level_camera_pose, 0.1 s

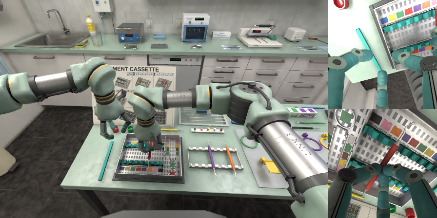R -57 507 356, 1 100 0, -100 1 5, 3, tips 0 -11 147, 6 6 147, -6 6 147. L -184 437 384, 0 100 -1, 99 0 14, 36, tips 0 26 147, 23 -13 147, -23 -13 146. Base. Head 0 40. Camera 571, 0 65 76, 100 0 0
R486627339501600500400501505003t500500500i500500500m500500500 L454609346500600499599500514036t500500500i500500500m500500500 B500500500 E500500

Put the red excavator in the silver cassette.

R477628339500600500400500505000t500506497i494494496m506494496 Lt500501500
